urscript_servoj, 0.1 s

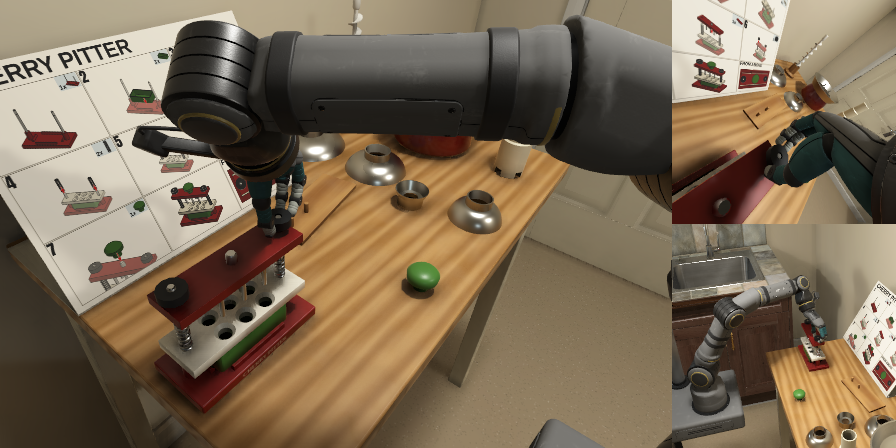R joints 21 23 48 81 -53 90 102, 510 19 150, 0 0 -100, 30 -95 0, 29, tips 12 18 104, 20 60 105, 5 60 105. Torso joints 388. Base. Camera 230 303 456, 45 -64 -62, -79 -61 5
servoj([0.3636, 0.3992, 0.8448, 1.4167, -0.9298, 1.5781, 1.7738])
rq_move(162)
set_thumb([0.012, 0.018, 0.104])
set_index([0.020, 0.060, 0.105])
set_middle([0.005, 0.060, 0.105])
set_torso([0.388])
set_base([0.000, 0.000, 0.0000])

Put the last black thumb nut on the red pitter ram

servoj([0.6546, 0.1440, 0.9403, 1.6756, -0.7282, 1.0865, 1.2176])
rq_move(103)
set_thumb([0.013, 0.008, 0.104])
set_index([0.020, 0.068, 0.105])
set_middle([0.005, 0.069, 0.105])
set_base([0.000, 0.000, -0.0001])
